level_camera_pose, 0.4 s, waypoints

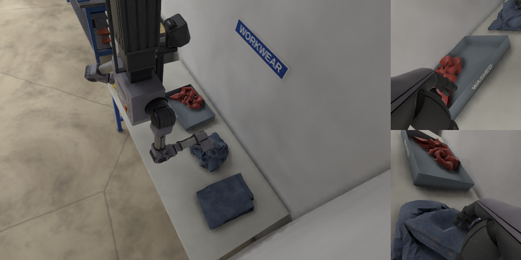R 300 1525 924, 0 100 0, 28 0 96, 83, tips 15 -2 124, 25 96 126, 5 96 125, -15 96 122, -38 94 107. L -93 1452 1315, 0 100 0, -97 0 -25, 96, tips 15 12 123, 26 -105 124, 5 -106 125, -16 -106 122, -40 -102 103. Base. Camera 2415, 13 81 57, 99 -16 0
R575881481500600500528500596083t500500500i500500500m500500500r500500500l500500500 L477863579500600500403500475096t500500500i500500500m500500500r500500500l500500500 B500500500

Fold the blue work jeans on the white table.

R575883481
